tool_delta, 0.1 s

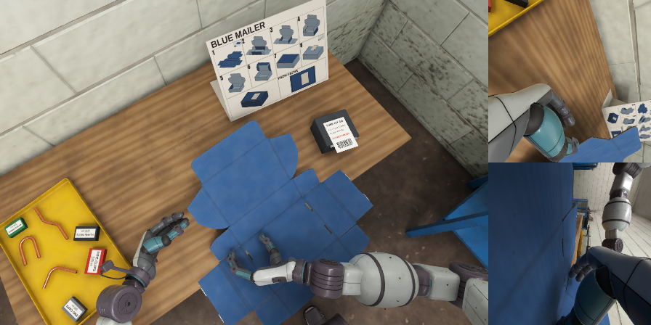R 12 959 50, -52 49 70, -83 -8 -56, 87, tips 19 5 153, 29 111 155, 6 113 154. L -188 868 120, 79 1 61, 39 -78 -50, 25, tips 21 -35 153, 30 -81 155, 6 -81 155. Base. Camera 978, 0 94 33, 100 0 0

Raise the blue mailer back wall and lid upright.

R501500501500501500502t502499500i501501500m500500500 L498508507500500500507t500505500i500495500m500495500 B500500500
